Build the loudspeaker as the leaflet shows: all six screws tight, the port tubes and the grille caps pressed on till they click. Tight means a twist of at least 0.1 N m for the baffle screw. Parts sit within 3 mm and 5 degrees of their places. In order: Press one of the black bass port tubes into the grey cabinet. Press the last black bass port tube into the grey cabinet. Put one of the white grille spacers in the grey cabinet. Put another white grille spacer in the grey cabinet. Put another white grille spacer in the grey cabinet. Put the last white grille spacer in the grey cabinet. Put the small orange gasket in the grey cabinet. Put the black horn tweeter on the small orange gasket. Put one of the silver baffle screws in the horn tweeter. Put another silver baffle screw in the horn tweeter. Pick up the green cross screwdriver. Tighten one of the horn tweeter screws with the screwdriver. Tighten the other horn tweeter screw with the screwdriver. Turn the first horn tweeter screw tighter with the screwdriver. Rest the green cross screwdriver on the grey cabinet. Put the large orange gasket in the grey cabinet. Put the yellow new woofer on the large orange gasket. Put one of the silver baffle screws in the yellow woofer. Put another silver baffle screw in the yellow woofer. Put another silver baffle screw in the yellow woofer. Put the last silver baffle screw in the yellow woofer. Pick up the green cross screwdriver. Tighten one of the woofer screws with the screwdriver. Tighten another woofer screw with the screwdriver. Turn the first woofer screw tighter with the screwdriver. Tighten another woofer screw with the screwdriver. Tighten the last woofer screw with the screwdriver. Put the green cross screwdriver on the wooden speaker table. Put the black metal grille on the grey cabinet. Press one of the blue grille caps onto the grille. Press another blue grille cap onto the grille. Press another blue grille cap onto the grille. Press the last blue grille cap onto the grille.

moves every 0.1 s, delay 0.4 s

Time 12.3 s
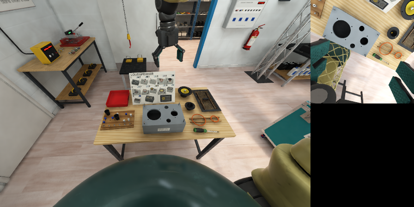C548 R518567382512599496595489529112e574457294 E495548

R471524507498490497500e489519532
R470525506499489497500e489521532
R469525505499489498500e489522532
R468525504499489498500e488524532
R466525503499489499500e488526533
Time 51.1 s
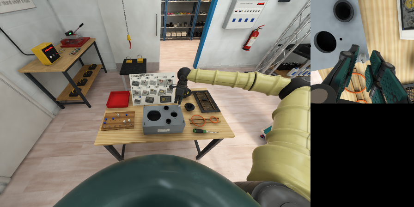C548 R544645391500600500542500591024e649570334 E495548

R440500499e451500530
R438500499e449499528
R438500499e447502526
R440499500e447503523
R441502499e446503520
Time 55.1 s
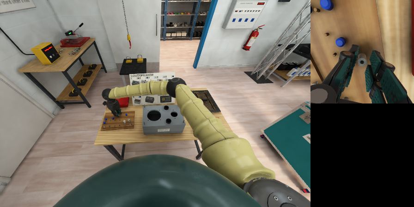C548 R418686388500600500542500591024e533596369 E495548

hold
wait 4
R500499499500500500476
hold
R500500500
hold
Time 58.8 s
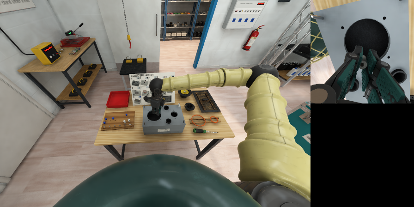C548 R507647364499600501542500591011e623570355 E495548

R553494485e545501452
R548496487e539502454
R538498490
R527501493
R516502495
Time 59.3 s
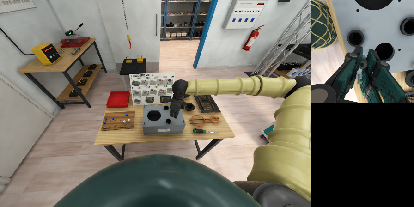C548 R537644356499600501542500591011e651568332 E495548

R507502498
hold
hold
hold
hold
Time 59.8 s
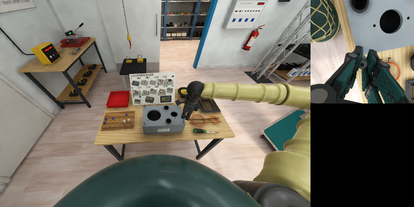C548 R553643351500600500542500591011e666569314 E495548

R499500500
R498500500
hold
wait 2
R499504500
R499508499
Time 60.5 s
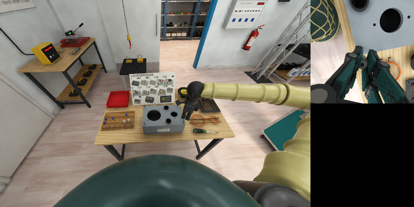C548 R553643351500600500542500591011e666569314 E495548

R499509499
R499508500
R499506500
R499505500
R500504499
R500503499
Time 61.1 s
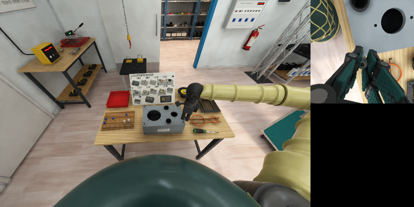C548 R552646351500600500542500591011e665570314 E495548

R499502500
R500501500
hold
hold
R499506500
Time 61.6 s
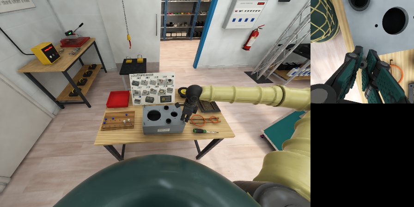C548 R552649351500600500542500591011e665570314 E495548

R500513499
R500516500e500509501
R500515499e499511501
R500511499
R500507499
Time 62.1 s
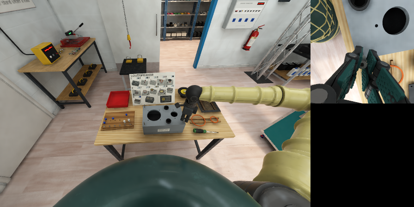C548 R552650351500600500542500591011e665571315 E495548

hold
hold
R500500500500500500514
R499500500500500500513
hold
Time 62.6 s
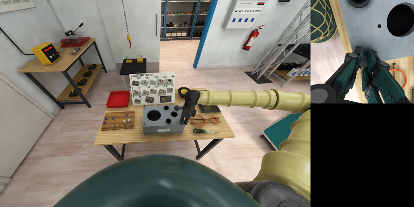C548 R552657351500600500542500591011e665575315 E495548

R499499500
R499498500
R499496500
R499489499
R498480500
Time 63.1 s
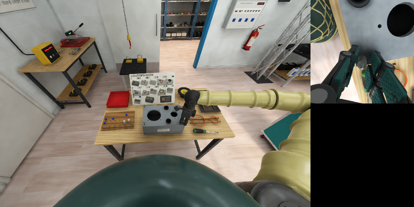C548 R552657351500600500542500591024e664575316 E495548

R491473501500499500500
R480472503500497500500
R462483507499495500500e472493536
R447497511499494499500e458497552
R440506512500492499500e450499556
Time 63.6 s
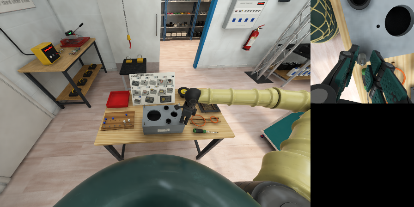C548 R552652351500600500542500591024e665572315 E495548

R439507512500492500500e446500552
R440507510500492501500e445504546
R440507510500492501500e444503542
R439507511501492501500e443505538
R439507512501492501500e441504534
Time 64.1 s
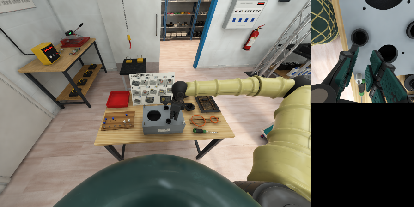C548 R534646355501600500535500594024e648569335 E495548

R440508511500492501500e443506529
R440507511500492501500e441505526
R440508511501492500500e442509523
R440508512501492501500e442507519
R444520510501493501500e445514515
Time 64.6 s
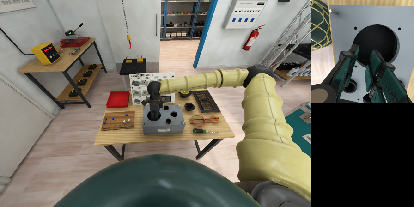C548 R502649361500600500521500598024e617570358 E495548

R449528510501493501500e448519511
R452535510501493501500e450524508
R453536510501494501500e453524505
R457534508501494501500e455521503
R464529507501495501500e462518501
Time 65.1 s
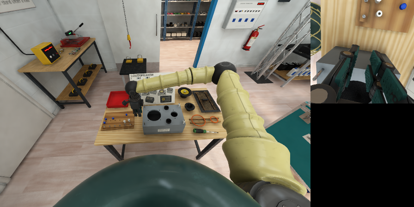C548 R467655367501600499505501600024e585574370 E495548

R474522505501496501500e472515500
R483514504e482510499
R492508502
R497502502
R500501501500500500500
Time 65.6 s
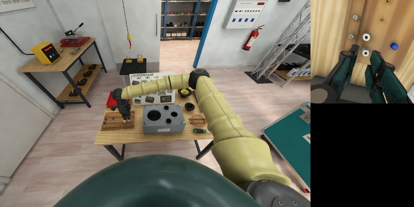C548 R444672371501600499493501600024e560585372 E495548

hold
hold
hold
R501500500
R502500500
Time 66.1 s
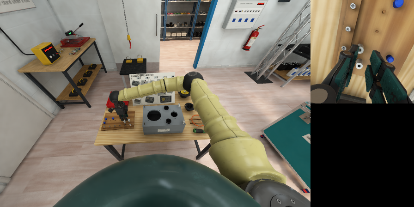C548 R438677373500600500492500600024e555589372 E495548

R502500500
hold
hold
hold
R505505500
R511510501
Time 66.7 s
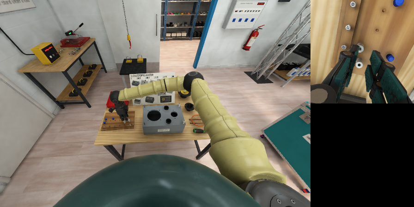C548 R439677373500600500492500600024e555588372 E495548

R515515501e513509499
R514518501e511510499
R509517500e506509499
R503513501e501507499
R500509500e500506499
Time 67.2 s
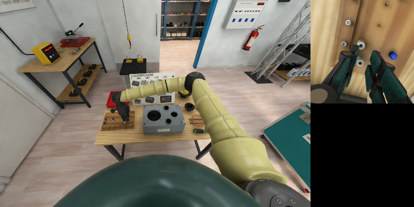C548 R442680373500600500492500600024e557589372 E495548

R500506500
hold
hold
R500500499
hold
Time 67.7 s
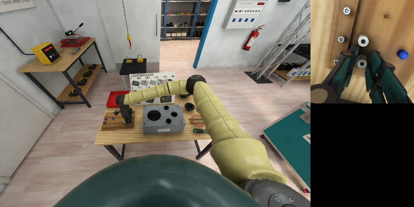C548 R445687373500600500492500600024e560593371 E495548

hold
hold
R499500500500500500476
hold
hold
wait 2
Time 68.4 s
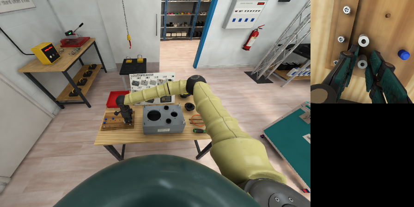C548 R445687373500600500492500600024e560594371 E495548

hold
hold
hold
R500499500
R500498500
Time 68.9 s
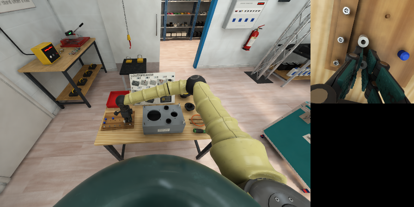C548 R445687373500600500492500600010e560594371 E495548

R500493500
R500487499
R503478501e506489501
R508469503e513485501
R516462506e520479501
R525460509e529475500
R531458512e535474498
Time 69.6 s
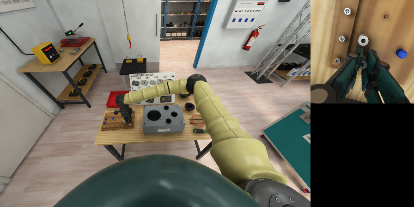C548 R445684373500600500492500600010e561591372 E495548

R534457514
R534457514
R534458512e535477493
R533461512e535484492
R533470512
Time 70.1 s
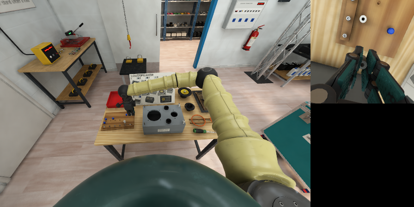C548 R454668376500600501492499600010e573581372 E495548

R529480512
R522495508
R513501505e513501496
R506501503e507503498
hold
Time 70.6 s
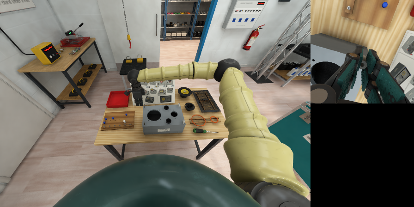C548 R473644384500600500492500600010e591568368 E495548

hold
hold
hold
R498500500
hold
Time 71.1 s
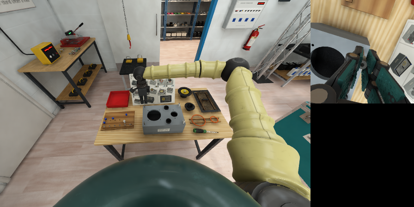C548 R480643387500600500492500600010e597567366 E495548

R498500499
hold
hold
hold
R500504501
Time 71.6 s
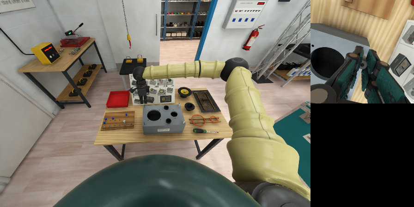C548 R480643387500600500492500600010e597567366 E495548

R501508502
R502509502
R501508501
R500507500
R500505500
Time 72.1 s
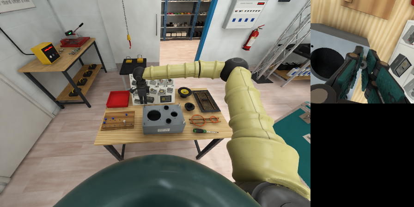C548 R480644387500600500492500600010e597567366 E495548

R501504500e501507500
R501504500e501507500
R500503499e500502500
R500501500
hold
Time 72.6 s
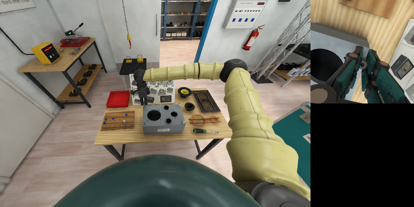C548 R480648387500600500492500600010e597569366 E495548

hold
hold
R500506500
R500513500
R500517500
R500515500
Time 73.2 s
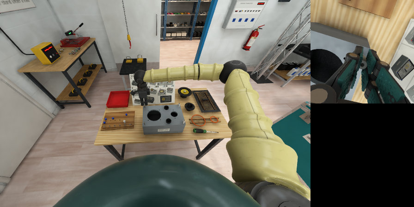C548 R480649387500600500492500600010e597570366 E495548

R500511500e501509500
R500507500
hold
hold
hold
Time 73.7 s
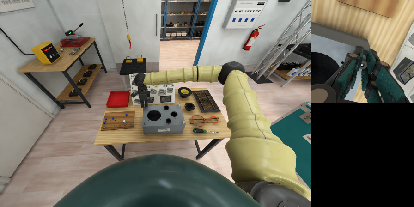C548 R480655387500600500492500600010e596572367 E495548

R499500500500500500515
R499500500500500500514
hold
hold
hold
hold
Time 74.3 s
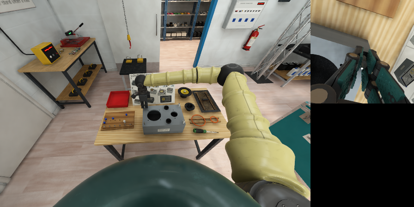C548 R480657387500600500492500600011e596574367 E495548

hold
R500499500
R500493500
R500485499
R497477498500499500500e499489500
R491470496500498500500e496489501
R479476492500496500500e485489504
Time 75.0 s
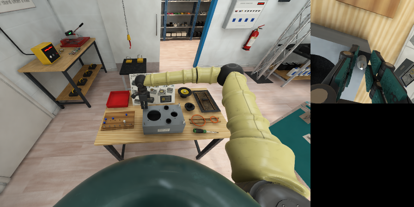C548 R480657387500600500492500600024e596574367 E495548

R464495486500494500500e467498509
R454515483500492500500e458509511
R453527483500492500500e455514510
R457533482500493500500e457520508
R458533483500493500500
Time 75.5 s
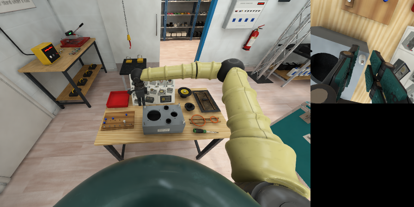C548 R476645386500600500489500599024e593569367 E495548

R458534483500492500500e455521504
R456534483500492501500e455523502
R459533484500493501500e459522500
R464529485501494501500e463521498
R472522488501495501500e472515498
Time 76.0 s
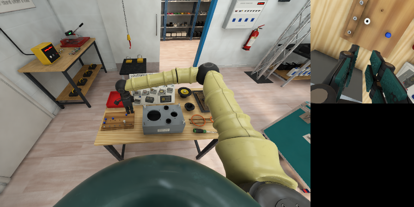C548 R450660376501600500473500596024e570576372 E495548

R480516491501496501500e479511498
R488510495
R495504499500499500500
hold
hold
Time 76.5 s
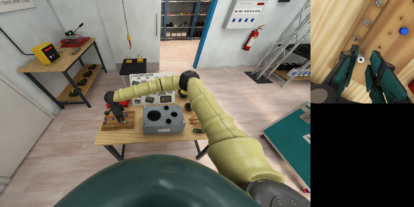C548 R432675368500600500462500593024e549586372 E495548

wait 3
R501499500
hold
R501500500
hold
hold
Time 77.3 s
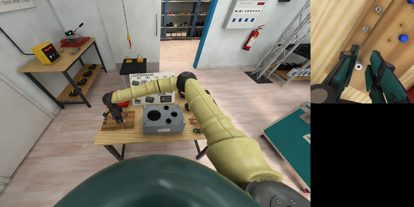C548 R429677367500600500461500592024e546588372 E495548

R504504502500502500500
R509508504500505500500
R514512506500507500500e514508500
R515513506500507500500e515508500
R511513504500504500500e510509499
R505511502500502500500
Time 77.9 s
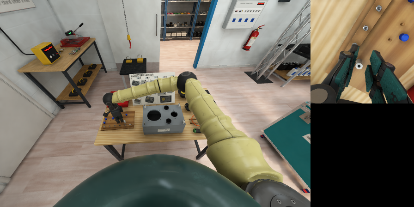C548 R430677368500600500462500593024e547588372 E495548

R501509501
R500506500
R501502500
hold
R500500500
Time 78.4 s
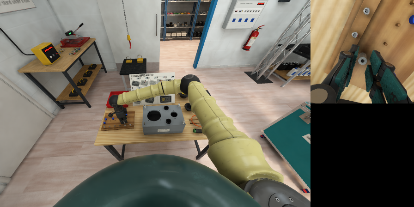C548 R436685370500600500471500596024e552593371 E495548

hold
hold
hold
R499500499500500500476
hold
